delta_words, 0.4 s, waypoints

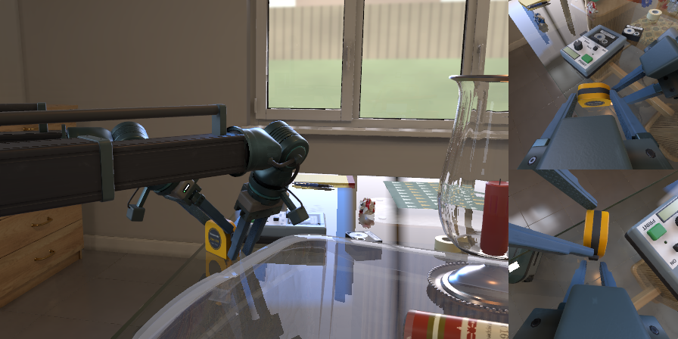R -25 316 867, -31 89 34, 75 0 66, 25. L -76 270 899, 54 70 48, 67 -1 -74, 63. Camera 335, 0 18 98, 100 0 0

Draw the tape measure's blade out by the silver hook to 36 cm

R left 5 down 1 away 6 tipaway 0 close 25 L down 2 away 1 tipleft 1 close 5
